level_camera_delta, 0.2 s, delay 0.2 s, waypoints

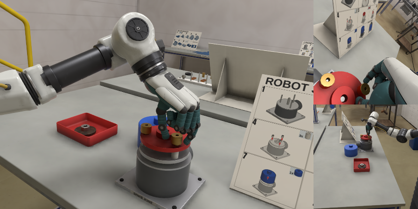R 60 236 478, 0 100 1, 93 0 -36, 18, tips 15 24 124, 15 70 125, 7 45 69, -10 40 62, -21 39 57. Base. Camera 387, 3 33 94, 100 -8 0

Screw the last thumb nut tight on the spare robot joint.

R500500498499417500500t500501500i500500500m500500503r500500502l500500502 B500500500
